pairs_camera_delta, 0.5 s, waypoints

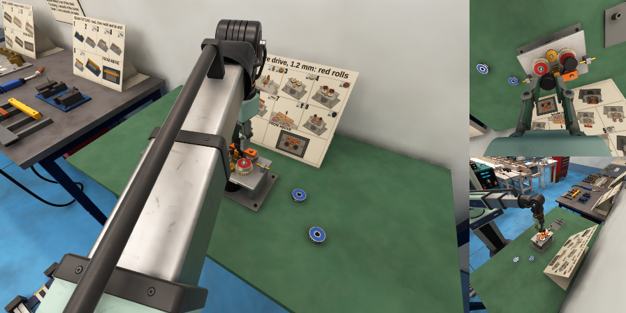R 13 -41 539, 2 69 73, -65 -54 53, 28. Base. Camera 546, -2 -69 -72

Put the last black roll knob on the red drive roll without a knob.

position x=+11 y=+22 z=+5 rotation rx=-0.9 ry=-15.0 rz=-15.9 grip=-6
